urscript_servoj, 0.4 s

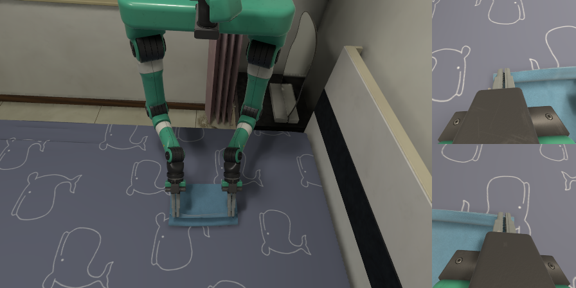R joints -24 -8 96 -20 -48 29, 369 -100 278, 68 3 -73, 5 -100 0, 4. L joints -22 -11 98 -23 -48 34, 361 126 279, 69 2 -72, 4 -100 0, 3. Torso joints 58. Base. Camera 849 1 1321, -63 5 -77, 0 100 6
servoj([-0.4241, -0.1458, 1.6717, -0.3464, -0.8376, 0.5126]) # right
rq_move(241) # right
servoj([-0.3898, -0.1886, 1.7060, -0.3949, -0.8382, 0.5926]) # left
rq_move(245) # left
set_torso([0.058])
set_base([0.000, 0.000, 0.0000])

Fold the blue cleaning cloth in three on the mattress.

servoj([-0.5044, -0.2197, 1.5807, -0.5293, -0.6910, 0.7669]) # right
rq_move(179) # right
servoj([-0.4721, -0.2581, 1.6128, -0.5695, -0.7053, 0.8288]) # left
rq_move(179) # left
set_base([0.000, 0.000, 0.0002])
